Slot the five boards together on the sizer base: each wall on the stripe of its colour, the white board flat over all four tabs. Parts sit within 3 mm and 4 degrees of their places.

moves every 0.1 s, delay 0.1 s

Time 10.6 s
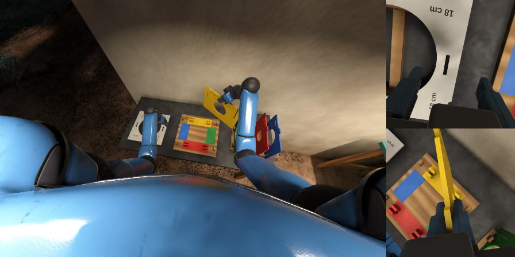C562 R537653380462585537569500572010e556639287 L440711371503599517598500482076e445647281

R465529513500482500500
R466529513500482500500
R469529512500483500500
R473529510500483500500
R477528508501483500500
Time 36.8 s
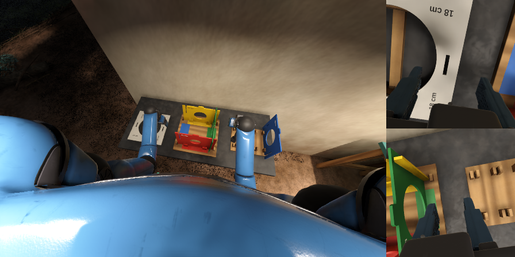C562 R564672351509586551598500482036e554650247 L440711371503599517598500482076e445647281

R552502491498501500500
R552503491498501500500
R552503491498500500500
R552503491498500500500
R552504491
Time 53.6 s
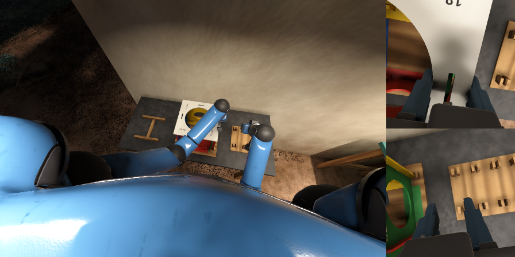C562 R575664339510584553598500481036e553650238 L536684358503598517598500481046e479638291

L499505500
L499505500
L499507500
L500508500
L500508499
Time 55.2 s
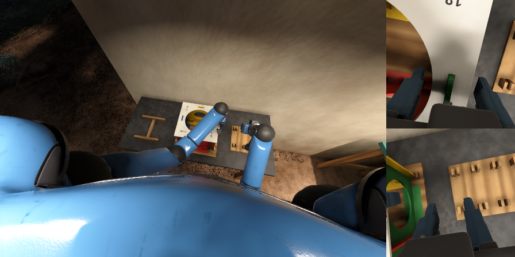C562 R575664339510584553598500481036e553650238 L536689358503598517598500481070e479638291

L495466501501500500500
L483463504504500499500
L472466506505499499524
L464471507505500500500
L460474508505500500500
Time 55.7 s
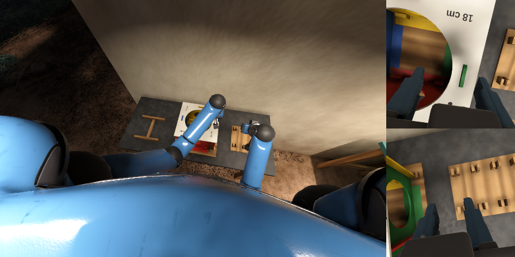C562 R575664339510584553598500481036e552650238 L527671360504597523598500482070e476639290

L459477508505500499500
L462479508504500499500
L468482507503500500500
L478489505502500501500
L490495502
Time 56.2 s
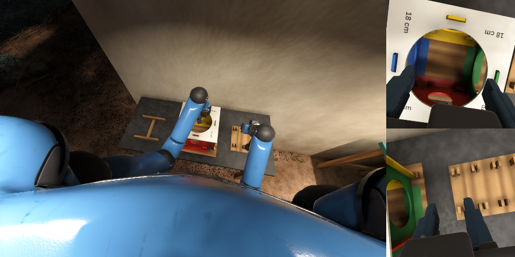C562 R575664339510584553598500481036e553650238 L508660364506595530598500481094e467643288

hold
hold
hold
hold
L500500500
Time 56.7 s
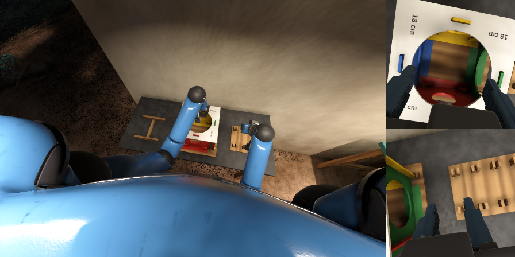C562 R575664339510584553598500481036e553650238 L507659365505595531598501481094e466643288

hold
hold
hold
hold
hold
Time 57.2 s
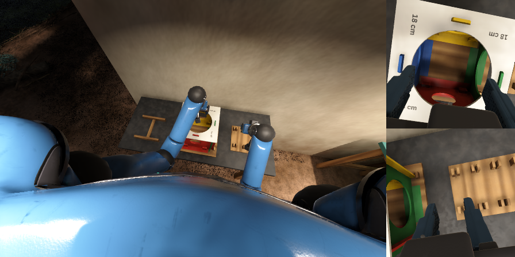C562 R575664339510584553598500481036e553650238 L507659365505595531598501481094e466643288

done
